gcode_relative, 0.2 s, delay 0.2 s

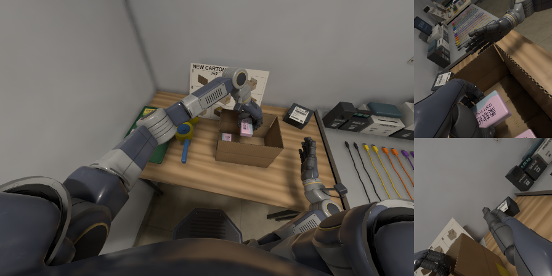R 409 -326 932, 73 68 0, 68 -73 0, 29, tips 55 104 75, 26 143 96, 5 153 102, -18 145 97, -40 123 85. L 508 -152 942, -2 11 -99, 10 99 10, 46, tips 14 -16 124, 21 -78 125, 4 -78 125, -13 -78 122, -28 -76 109. Base. Head 3 56. Camera 104 3 1435, 56 3 -83, 6 -100 0

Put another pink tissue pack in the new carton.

T1 G91 G1 X0.0 Y0.0 Z0.0 A0.0 B0.0 C0.0 S29.2
T2 G91 G1 X-0.3 Y0.1 Z-46.7 A0.0 B0.0 C0.0 S31.7
T2 M100 (thumb) 0.1 0.9 0.0
T2 M100 (index) -0.8 -1.1 -0.6
